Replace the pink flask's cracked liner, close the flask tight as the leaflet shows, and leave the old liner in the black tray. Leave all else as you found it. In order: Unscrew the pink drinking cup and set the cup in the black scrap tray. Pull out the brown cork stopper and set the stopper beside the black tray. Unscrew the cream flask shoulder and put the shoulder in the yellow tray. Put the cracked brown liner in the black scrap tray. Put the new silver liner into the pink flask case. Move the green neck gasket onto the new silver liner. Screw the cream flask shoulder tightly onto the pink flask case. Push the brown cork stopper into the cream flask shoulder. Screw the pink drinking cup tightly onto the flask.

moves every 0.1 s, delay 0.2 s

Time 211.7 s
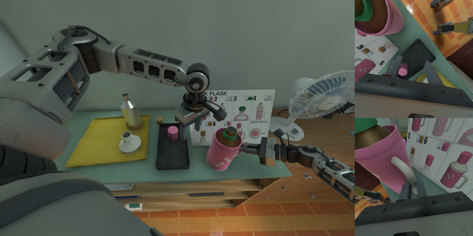C542 R571618328426547548555500584014e608567234 L515586323499600500417499444058e444519332 E528543

L550480501500511500500
L551484500500512499500
L544495500501512499500
L530512501501512500500
L516518502500509500500
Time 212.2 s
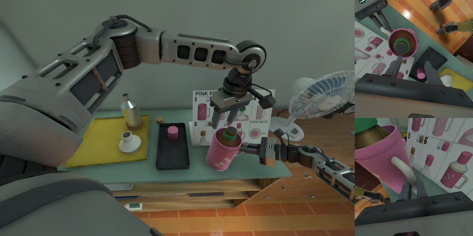C542 R571618328426547548555500584014e608567234 L542575323500600500407500463058e470516329 E528543

L506511502500504499500
hold
hold
hold
hold
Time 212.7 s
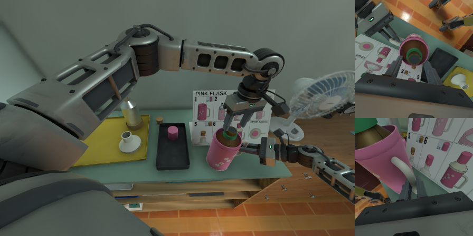C542 R571618328426547548555500584014e608567234 L551579324500600500403500475058e479519327 E528543

hold
hold
L500501501
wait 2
L500500500
L500504500
L499513500
L499517500
L500515500
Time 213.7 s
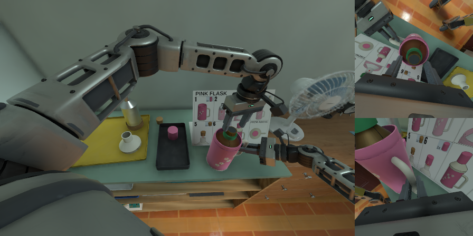C542 R571618328426547548555500584014e608567234 L550581324500600500403500475058e479519327 E528543

L500509500
L500504499
hold
hold
L501501500500500500472
hold
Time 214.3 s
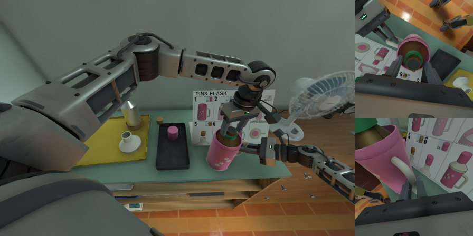C542 R571618328426547548555500584014e608567234 L550586324500600500403500475058e479522328 E528543

L500500501
hold
L500498501
L500486500500500500494
L501471500
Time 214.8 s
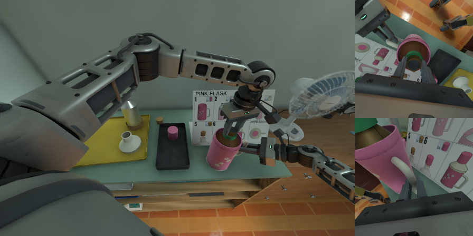C542 R571618328426547548555500584014e608567234 L550587324500600500403500475035e479522328 E528543

L500459500
L500452500
L500449500
L500449499
L501449500
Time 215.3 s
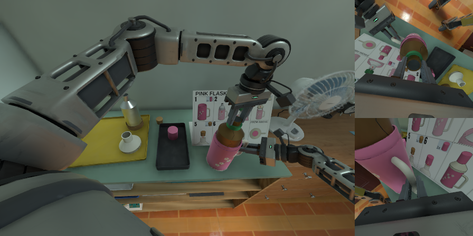C542 R571618328426547548555500584014e608567234 L550573324500600500403500475035e478515326 E528543

L501450501
L502453500
L502459499
L501476500
hold
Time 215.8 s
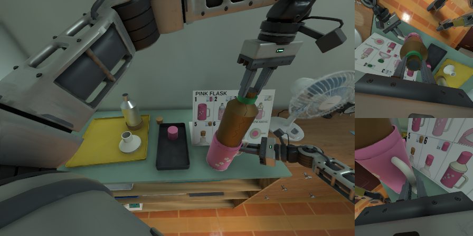C542 R571618328426547548555500584014e608567234 L550543324500600500403500475035e480502321 E528543

L500499501
hold
L498498500
L485494503
L469490505e470493507
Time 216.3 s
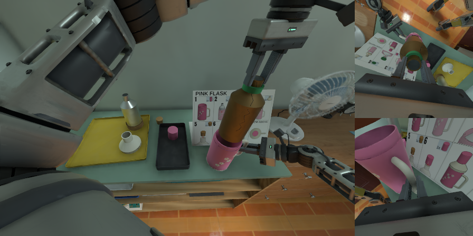C542 R571618328426547548555500584014e608567234 L551536323500600500403500475035e481499320 E528543

L457496505500501500500e458496511
L452504504e452503513
L450509504e450506512
L449510504e450508508
L450510503
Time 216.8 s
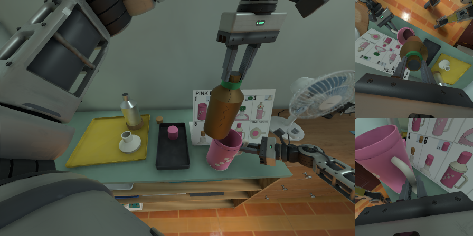C542 R571617328426547548555500584014e608567234 L533535325501600501403501476035e463498325 E528543

L452510503500501501500
L453514504
L454521504
L462531503499501500500
L474539502
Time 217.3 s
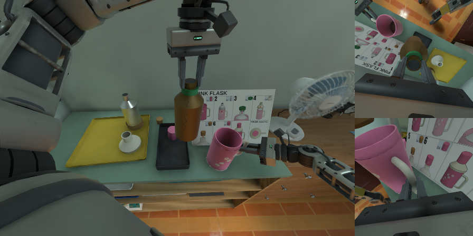C542 R571618328426547548555500584014e608567234 L506541328500600501403500477035e436504327 E528543

L486546501
L495548502
L499544502e497514502
L500535502
L500519501500501500500
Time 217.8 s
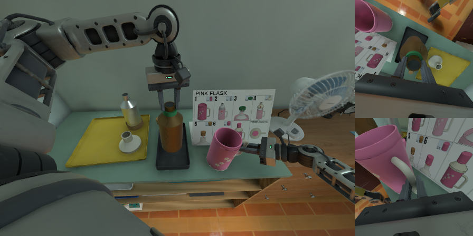C542 R571618328426547548555500584014e608567234 L493564329501600500402501478035e421517326 E528543

L501506500
hold
hold
L500498500
hold
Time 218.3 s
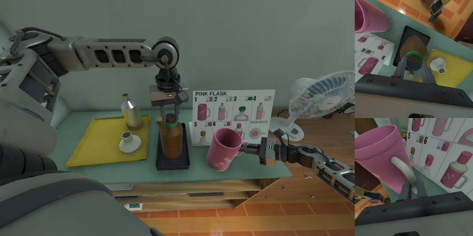C542 R571618328426547548555500584014e608567234 L493575329500600500402500479035e421521326 E528543

hold
L500498500
hold
hold
hold
L501512500
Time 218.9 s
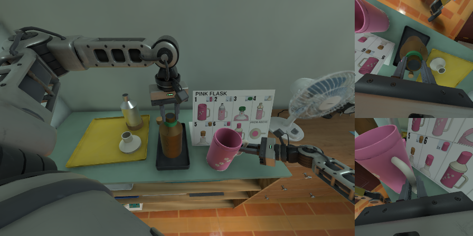C542 R571618328426547548555500584014e608567234 L493574329500600500402500479035e421520326 E528543

L501525499
L500526499
L500520500
L500515500
L500511500
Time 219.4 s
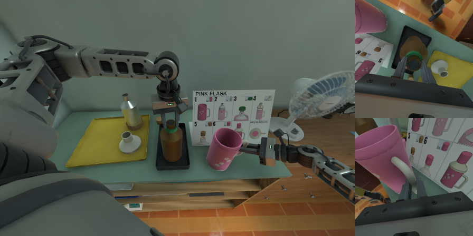C542 R571618328426547548555500584014e608567234 L493582329500600500402500479035e421524326 E528543

L500505500
L500501500
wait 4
L501500500
hold
hold
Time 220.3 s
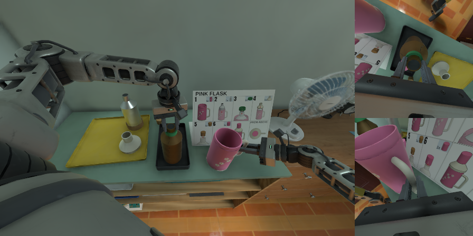C542 R571618328426547548555500584014e608567234 L493588329500600500402500479035e421526327 E528543

hold
L500500500500500500523
hold
hold
hold
L498490501500497500500
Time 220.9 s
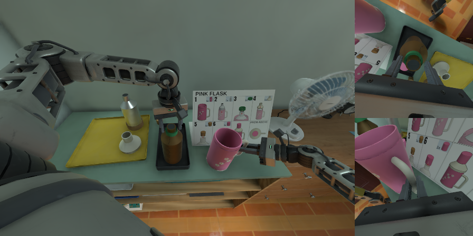C542 R571618328426547548555500584014e608567234 L494588329500600500402500479058e422526327 E528543

L495471502500491500500
L488462509500486500500
L479466521500484501500
L471479530499484501500
L466494535499485500500e478501486
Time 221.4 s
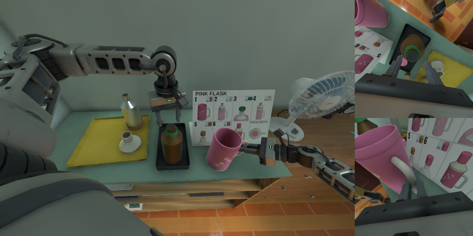C542 R571618328426547548555500584014e608567234 L491577331501600500406501467058e418523325 E528543

L463502538500486500500e479503486
L461501539501486500500e482505488
L461501538500487501500e486504491
L463503536500487501500
L465504535501487500500
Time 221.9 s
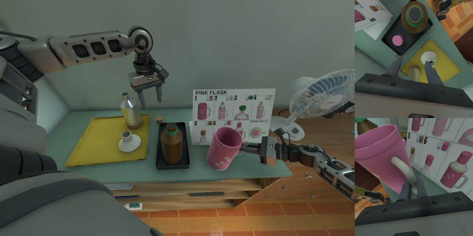C542 R571617328426547548555500584014e608566234 L474571348500600500417500443058e407522318 E528543

L464503536501487500500
L463502537500487500500
L463502536500487501500
L464503534501486501500
L465505533501486501500
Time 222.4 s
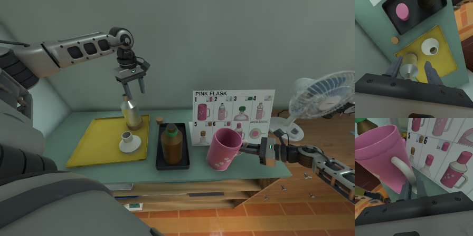C542 R571618328426547548555500584014e608567234 L451574370501600499436500423058e404525316 E528543

L469509530501487500500
L476516524501488500500
L485515516500491501500
L494508507500496501500
hold
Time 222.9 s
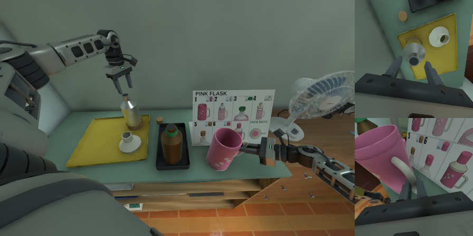C542 R571618328426547548555500584014e608567234 L434578387501600500458500409058e408526319 E528543

hold
hold
L500507496
L499513492
L499518494
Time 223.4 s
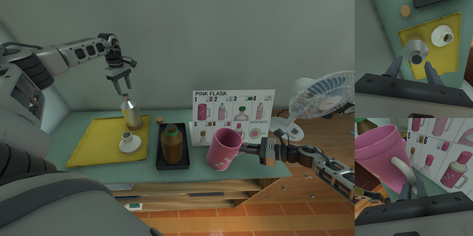C542 R571618328426547548555500584014e608567234 L432580388500600500461500408058e409527320 E528543

L499519499
L500517500
L500513500e500500500
L500507500
hold
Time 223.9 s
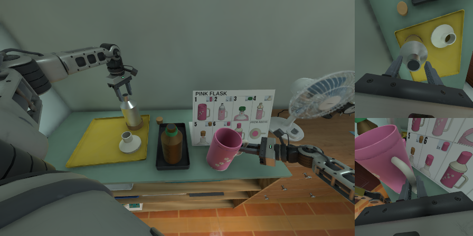C542 R571618328426547548555500584014e608567234 L431588386500600500461500408058e407530319 E528543

hold
L500500500500500500472
hold
hold
hold
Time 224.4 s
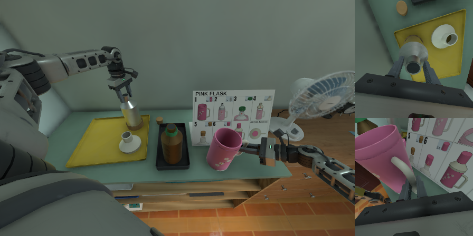C542 R571618328426547548555500584014e608567234 L431591386500600500461500408036e407529319 E528543

L501495500
L501485499500500500494
L501474500
L500467502
L500472503
L500487502
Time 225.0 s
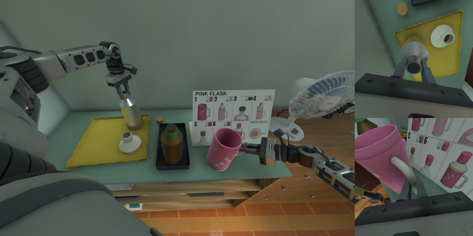C542 R571618328426547548555500584014e608567234 L431585386500600500461500408036e407528318 E528543

hold
hold
hold
L508481499500505500500
L518465496500510500500
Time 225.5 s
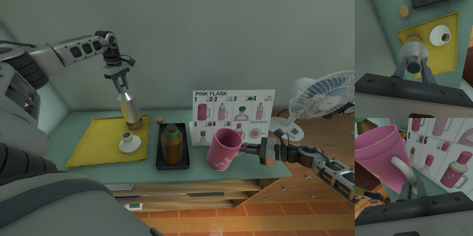C542 R571618328426547548555500584014e608567234 L431578386500600500461500408036e407526319 E528543

L531465492501512500500
L539475488500513500500
L545482486500513500500e511490505
L547486485500512500500
L548486483500511500500
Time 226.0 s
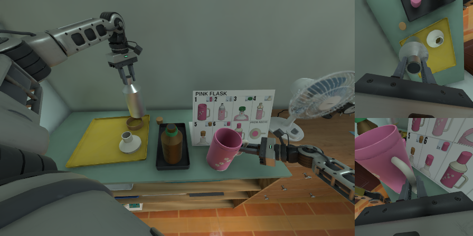C542 R571618328426547548555500584014e608567234 L446564382500600500444500417036e410522320 E528543

L548485483500512499500
L548485485500512499500
L549485486500512500500
L550485487500511500500
L550486486500511500500
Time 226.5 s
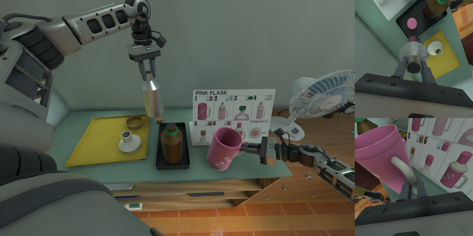C542 R571617328426547548555500584014e609567234 L472555373500600500426500432036e419516324 E528543

L548486483500512500500e531487507
L547485480500512500500e530486505
L545484475500512500500e529488503
L543484471500512500500e528489501
L542484469500512499500
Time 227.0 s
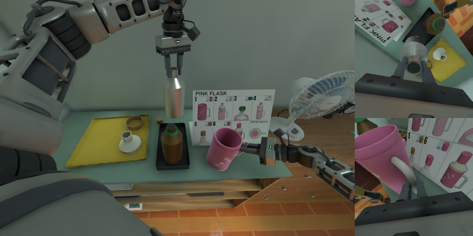C542 R571618328426547548555500584014e608567234 L497549365500600500414500449036e437511329 E528543

L543486468500511499500
L542488468500511500500
L540488469500512500500
L539487469500512500500
L539487468500512500500e534485488
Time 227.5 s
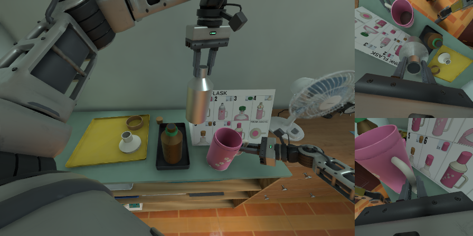C542 R571618328426547548555500584014e608567234 L520541347500600500405500469036e453505329 E528543

L541486467500512500500e535481484
L541489468500512500500e537486483
L536502472500513500500
L528515479500513499500
L516519489500509499500
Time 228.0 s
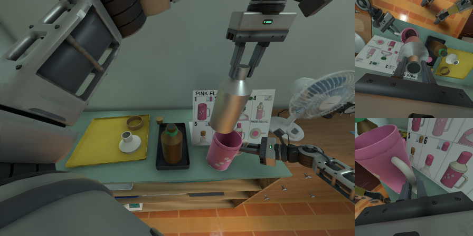C542 R571618328426547548555500584014e608567234 L544534328499600500400499495036e473498322 E528543

L505517496500505500500
L500511500
L499506501
L500505501
L500506501
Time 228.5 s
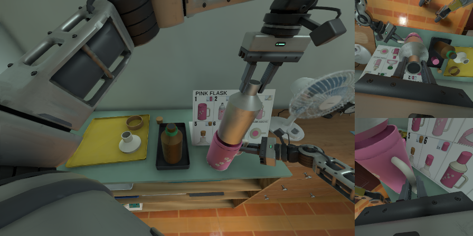C542 R571618328426547548555500584014e608567234 L550542323500600500400500507036e479501321 E528543

L499507501
L499507501
L500505501
hold
hold
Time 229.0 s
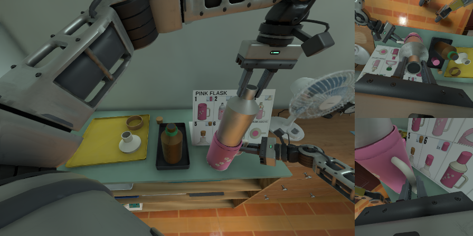C542 R571618328426547548555500584014e608567234 L550546324500600500400500507036e479503322 E528543

hold
L501517500
L502536500
L500549501
L499552501
L499553500
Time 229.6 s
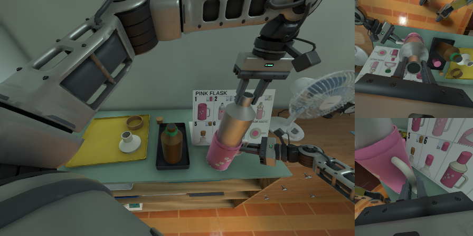C542 R571618328426547548555500584014e608567234 L550552324500600500400500507036e479507324 E528543

L499551500
L499543500
L500532500
L500521500
L500512501
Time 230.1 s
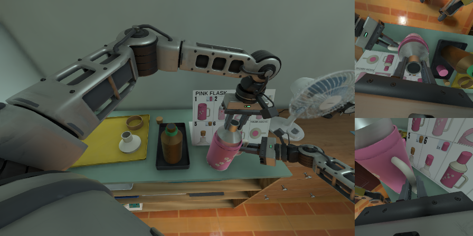C542 R571617328426547548555500584014e608567234 L550583324500600500400500507036e478520327 E528543

L500505501
hold
hold
L500501501500500500522
hold
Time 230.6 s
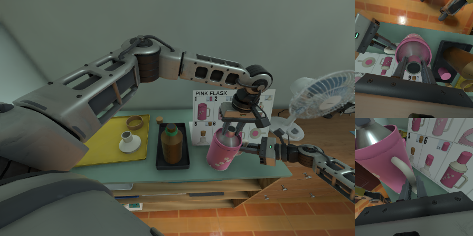C542 R571618328426547548555500584014e608567234 L550589324500600500400500507036e479523328 E528543

hold
hold
L501490500
L502473500500499500500
L501459500
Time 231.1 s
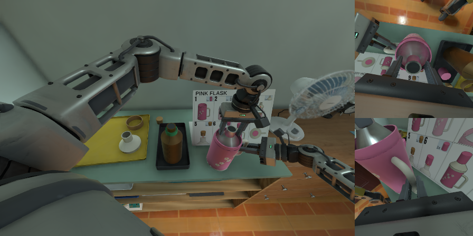C542 R571617328426547548555500584014e608567234 L550589324500600500400500507058e479524328 E528543

L499453499500499500500
L490456500
L475464501500499501500
L463480502500498501500
L456499502
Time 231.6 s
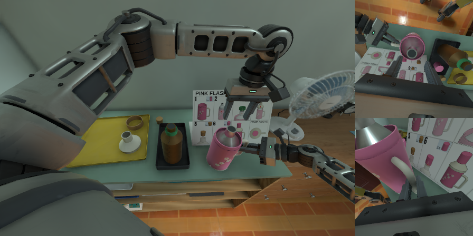C542 R571618328426547548555500584014e608567234 L547567324500600500400500505058e476513327 E528543

L453513504499499500500e453503508
L452519506499499500500
L453519506500499500512
L454517504500499501500
L455516503
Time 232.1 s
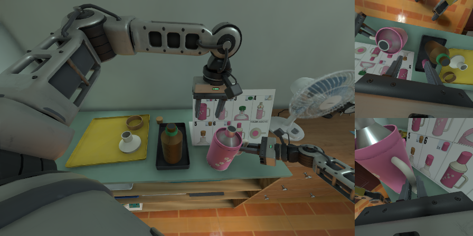C542 R571617328426547548555500584014e608567234 L522569326501600500400501502058e453512331 E528543

L456518503499499500500
L460518503
L465514502500499501500
L475509501
L489504501
